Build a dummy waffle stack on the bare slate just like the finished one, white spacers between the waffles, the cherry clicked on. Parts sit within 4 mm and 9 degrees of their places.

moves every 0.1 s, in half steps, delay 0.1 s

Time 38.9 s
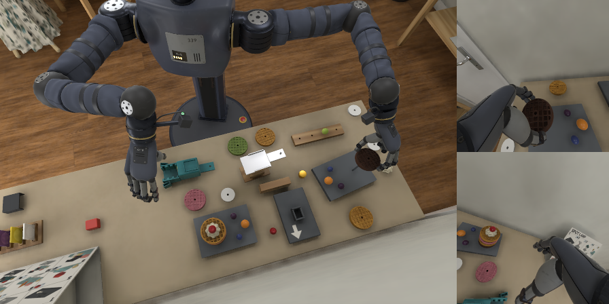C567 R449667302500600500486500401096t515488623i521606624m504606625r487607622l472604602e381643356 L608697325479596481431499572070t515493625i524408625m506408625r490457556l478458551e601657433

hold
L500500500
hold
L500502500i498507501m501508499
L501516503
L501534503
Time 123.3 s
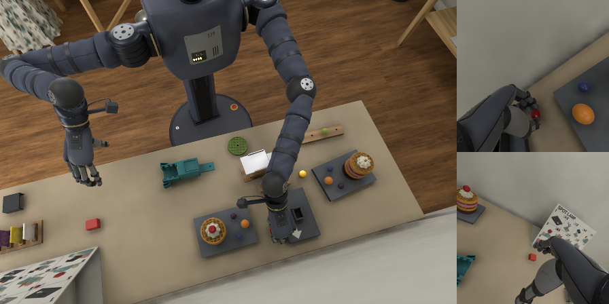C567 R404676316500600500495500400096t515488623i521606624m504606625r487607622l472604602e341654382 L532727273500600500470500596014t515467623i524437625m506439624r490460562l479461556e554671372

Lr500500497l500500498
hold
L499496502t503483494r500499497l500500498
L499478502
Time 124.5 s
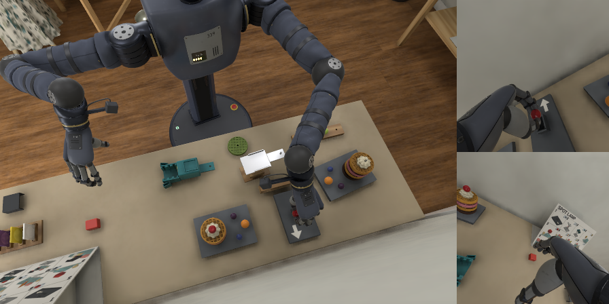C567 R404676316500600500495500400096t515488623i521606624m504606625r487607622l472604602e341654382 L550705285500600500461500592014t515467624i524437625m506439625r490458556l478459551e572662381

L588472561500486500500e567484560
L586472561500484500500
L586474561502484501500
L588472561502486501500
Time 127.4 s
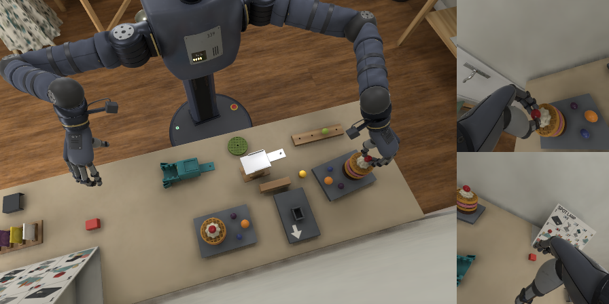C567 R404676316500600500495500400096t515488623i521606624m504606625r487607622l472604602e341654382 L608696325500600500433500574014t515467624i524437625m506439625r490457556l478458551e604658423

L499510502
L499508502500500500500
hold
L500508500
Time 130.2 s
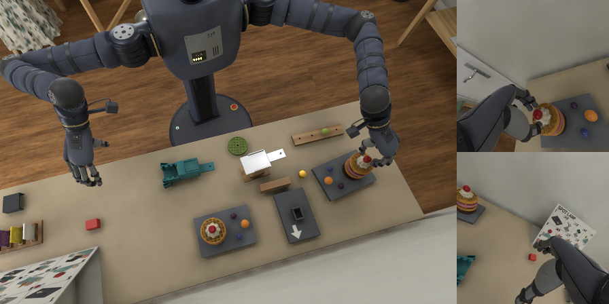C567 R404676316500600500495500400096t515488623i521606624m504606625r487607622l472604602e341654382 L608694325500600500433500574029t515475624i524431625m506431625r490460564l479461558e604657423

L470444546
L460440560r500499501
L457440563
L461446558
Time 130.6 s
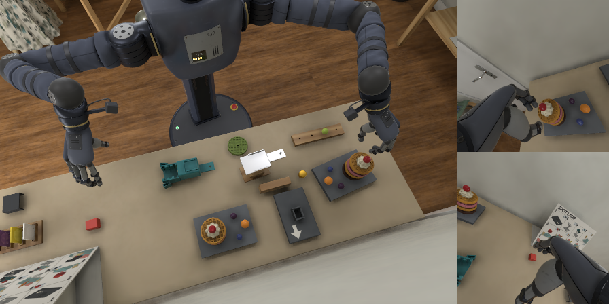C567 R404676316500600500495500400096t515488623i521606624m504606625r487607622l472604602e341654383 L602683333500600500433500574029t515475624i524431625m506431625r490460565l479461559e605653429

L466454549
L473466537
L482478525
L491488514
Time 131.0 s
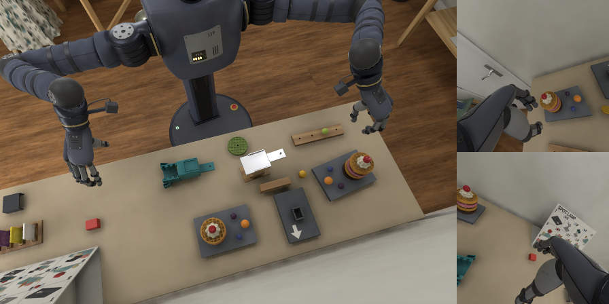C567 R404676316500600500495500400096t515488623i521606624m504606625r487607622l472604602e341654383 L595673344500600500433500574029t515475624i524431625m506431625r490460566l479461559e606650434

hold
L500500500
hold
hold
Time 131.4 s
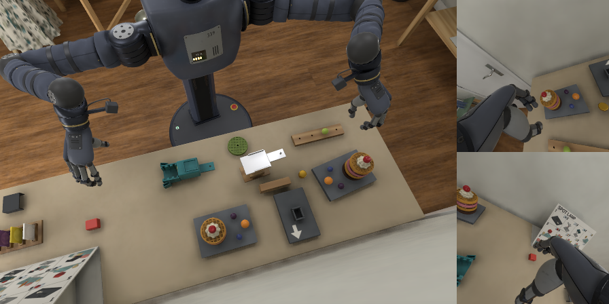C567 R404676316500600500495500400096t515488623i521606624m504606625r487607622l472604602e341654383 L594671346500600500433500574029t515475624i524431625m506431625r490460566l479461559e606650435

hold
hold
hold
hold
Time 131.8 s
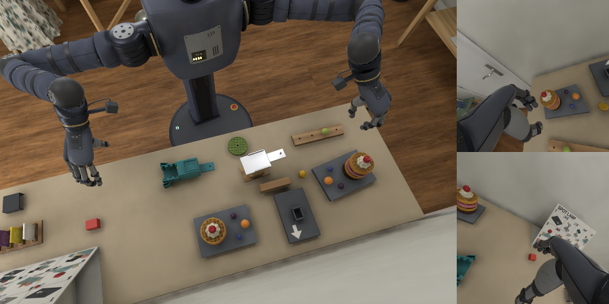C567 R404676316500600500495500400096t515488623i521606624m504606625r487607622l472604602e341654383 L594672346500600500433500574029t515475624i524431625m506431625r490460566l479461559e606650435

hold
hold
hold
hold
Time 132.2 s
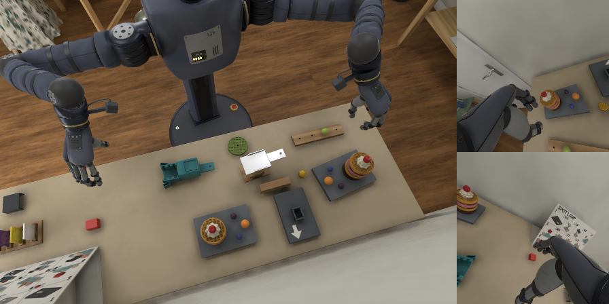C567 R404676316500600500495500400096t515488623i521606624m504606625r487607622l472604602e341654383 L594672346500600500433500574029t515475624i524431625m506431625r490460566l479461559e606650435

done
